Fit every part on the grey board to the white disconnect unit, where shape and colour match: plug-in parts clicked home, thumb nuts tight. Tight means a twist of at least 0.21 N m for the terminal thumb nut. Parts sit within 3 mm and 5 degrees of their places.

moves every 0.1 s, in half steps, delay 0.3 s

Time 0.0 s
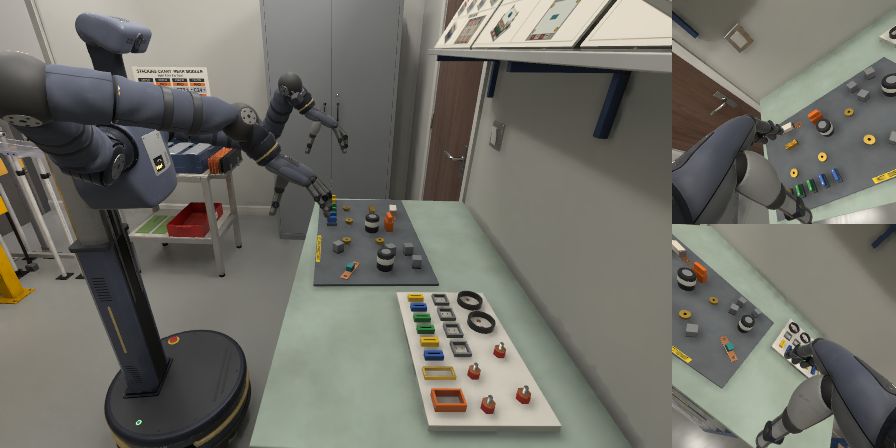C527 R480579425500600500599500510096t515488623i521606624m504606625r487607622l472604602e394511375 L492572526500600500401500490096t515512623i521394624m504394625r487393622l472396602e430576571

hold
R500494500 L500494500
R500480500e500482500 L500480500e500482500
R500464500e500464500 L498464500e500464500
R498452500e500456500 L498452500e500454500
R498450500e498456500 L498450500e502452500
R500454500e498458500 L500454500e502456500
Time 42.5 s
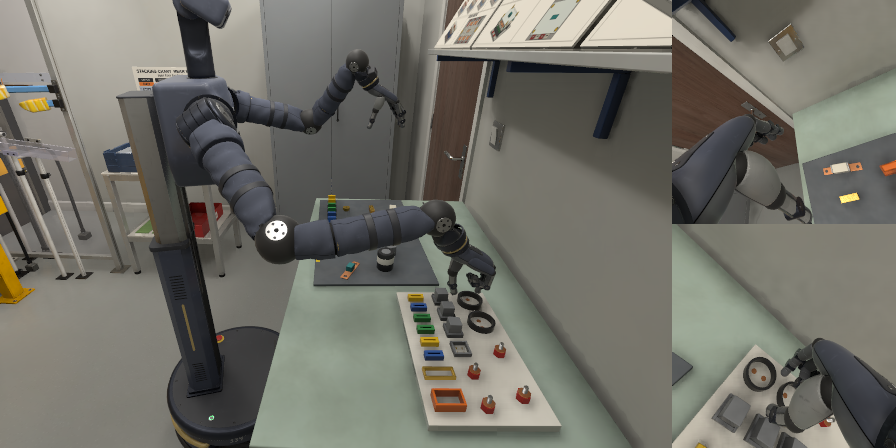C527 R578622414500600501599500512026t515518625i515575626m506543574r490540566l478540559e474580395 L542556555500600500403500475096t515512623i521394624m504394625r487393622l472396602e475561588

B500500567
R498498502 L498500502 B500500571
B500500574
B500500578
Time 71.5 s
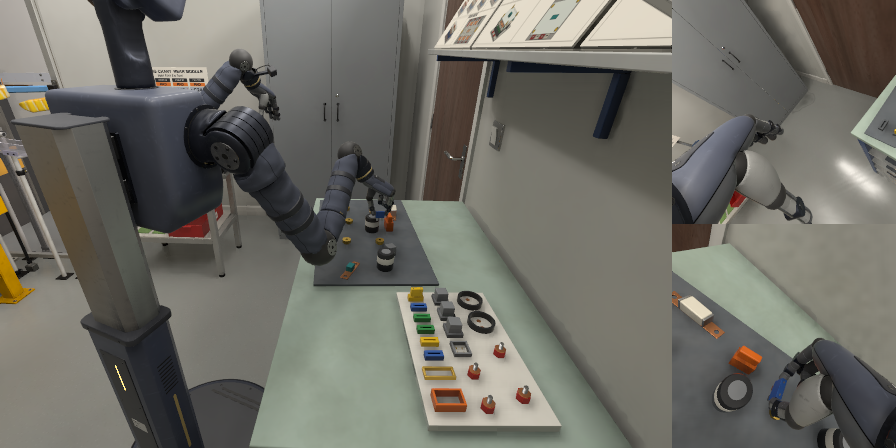C527 R538616502500600500600500502013t515526624i515565625m506545562r490543556l478542551e490611438 L438556573500600500461500408096t515512623i521394624m504394625r487393622l472396602e369561540

R531500400
R525500397
R516500395
R508500395
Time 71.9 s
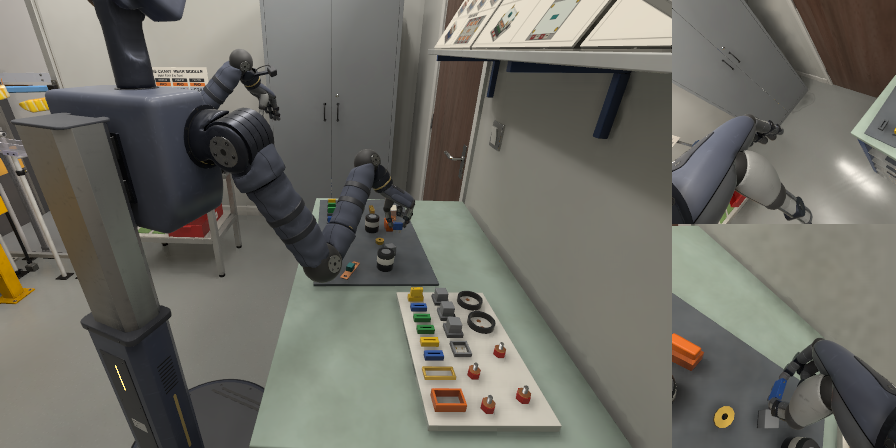C527 R549616481500600501600500502013t515526624i515565625m506545562r490543556l478542551e493612422 L438556573500600500461500408096t515512623i521394624m504394625r487393622l472396602e369561540

R501500394
R499500394e462496422
R497500394t500516496e457494425
R496500395e450492432
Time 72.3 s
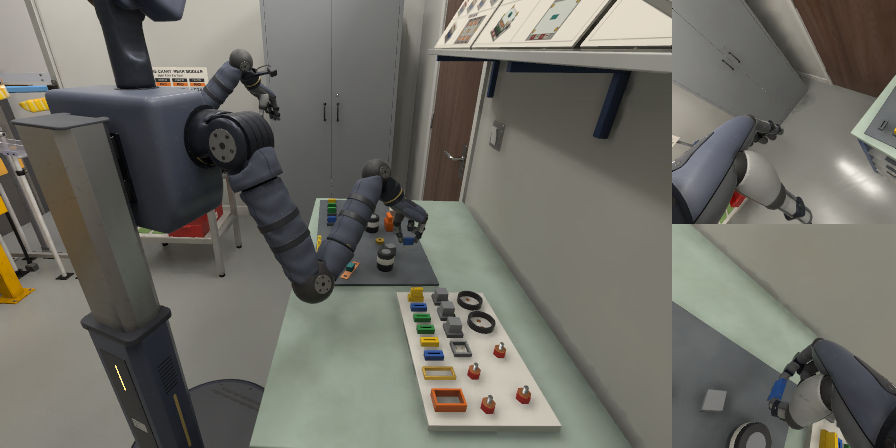C527 R552616458500600501600500502013t515526624i515565625m506545562r490543556l478542551e488612405 L438556573500600500461500408096t515512623i521394624m504394625r487393622l472396602e369561540

R496502395e447492437
R496504395e446490443
R494512399e441490450
R496522409e441490459
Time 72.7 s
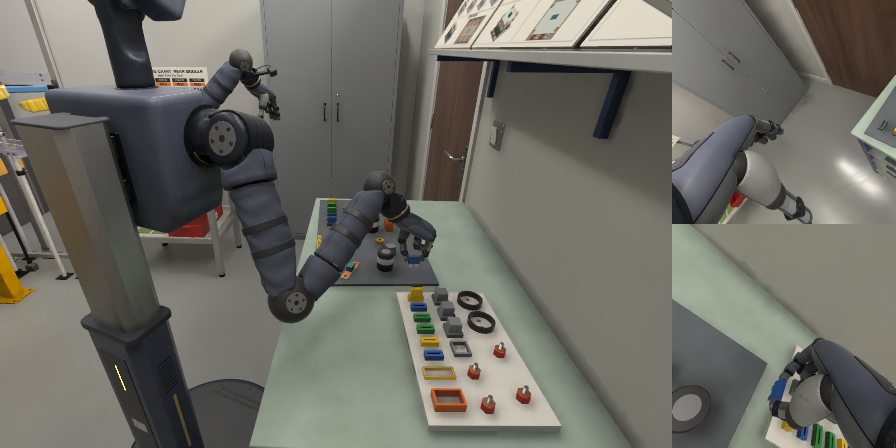C527 R551616434500600501600500502013t514526624i515565625m506545562r490543556l478542551e478611388 L438556573500600500461500408096t515512623i521394624m504394625r487393622l472396602e369561540

R497532433
R499536462
R499524484
hold
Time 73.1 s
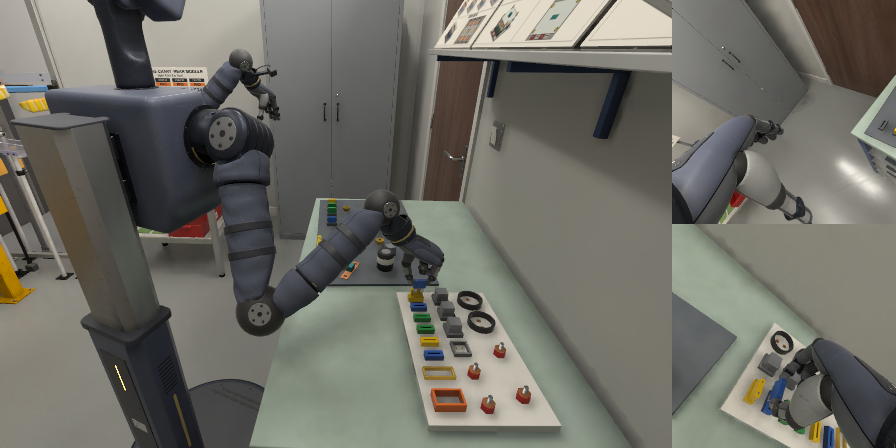C527 R550620413500600501600500502013t514526624i515565625m506545562r490543556l478542551e466609377 L438556573500600500461500408096t515512623i521394624m504394625r487393622l472396602e369561540

hold
R500500502
hold
hold
R502502502502504500500
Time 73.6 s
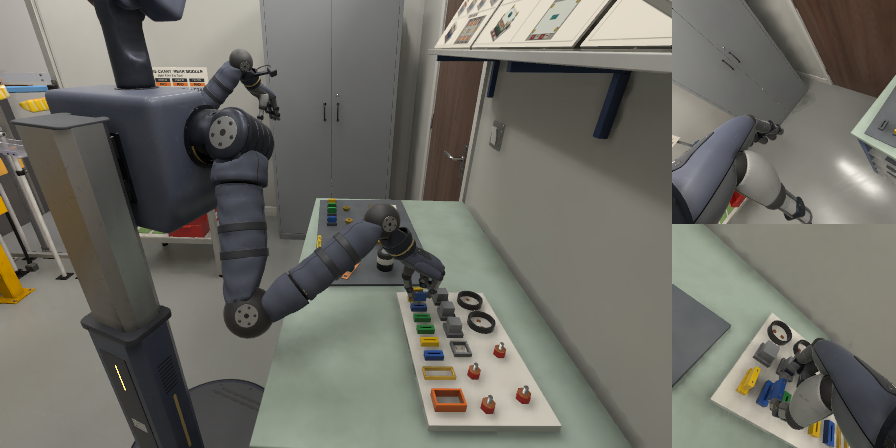C527 R550624410500600500600500502013t514526624i515565625m506545562r490543556l478542551e461609376 L438556573500600500461500408096t515512623i521394624m504394625r487393622l472396602e369561540

R503504504502506500500
R500508502
R500510500500502500500
R500508500
Rt503516495
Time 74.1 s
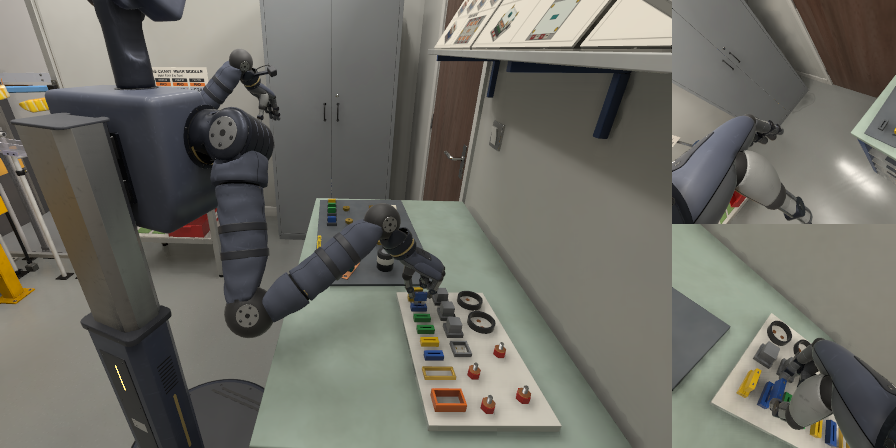C527 R551625410500600501600500499013t514526624i515565625m506545562r490543556l478542551e461610377 L438556573500600500461500408096t515512623i521394624m504394625r487393622l472396602e369561540

hold
hold
R500512500t503525492i504476491m500500501r500500501
R500520500t504532488i506469487
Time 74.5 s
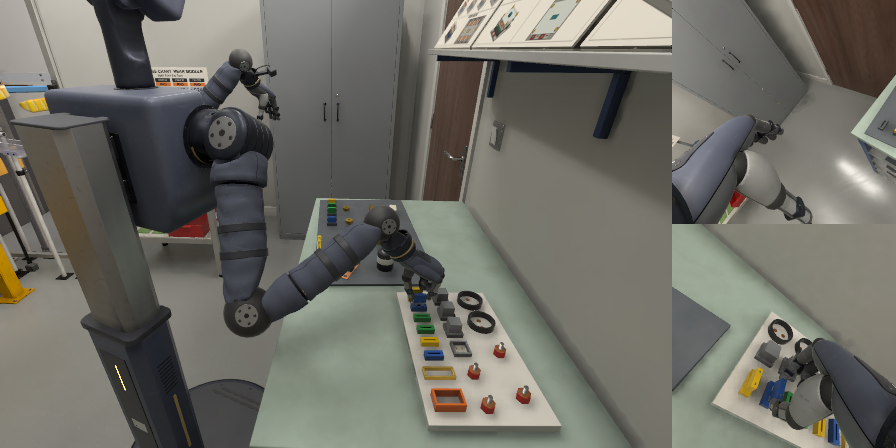C527 R550626411500600501600500498013t514526624i515565625m506545562r490543556l478542551e460610377 L438556573500600500461500408096t515512623i521394624m504394625r487393622l472396602e369561540

R500522498t504533487i506469486r500501500
R500524498t504534486i506468485
Rt504534487
Rm500501500
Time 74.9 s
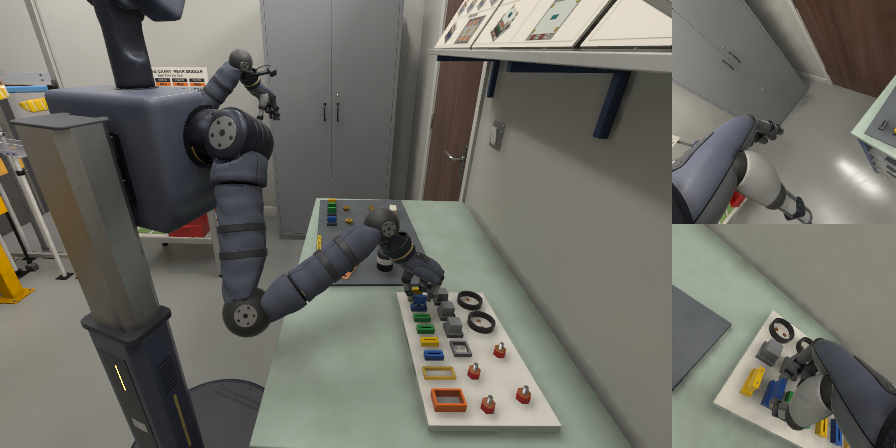C527 R551627411501600501600499499013t514527624i515564625m506545563r490542556l478542551e459610378 L438556573500600500461500408096t515512623i521394624m504394625r487393622l472396602e369561540

R502506500
R502500500
R502496500
R500494500
